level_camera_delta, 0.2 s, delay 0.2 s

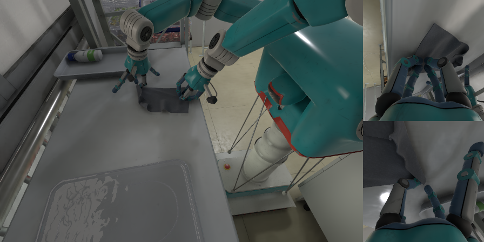R -171 393 519, -22 97 13, -62 -24 74, 10, tips 0 -12 124, 94 0 111, 0 11 123, -90 0 114. L -2 393 446, -51 85 13, -32 -5 -95, 9, tips 0 11 123, 11 0 123, 0 -11 123, -10 0 123. Camera 1328, -1 77 64, 100 2 0

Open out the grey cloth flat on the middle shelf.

R479500506501495504499t500501500i502500498m500500500r496500497 L501503499500500499499t500500500i519500506m500500500r499500500
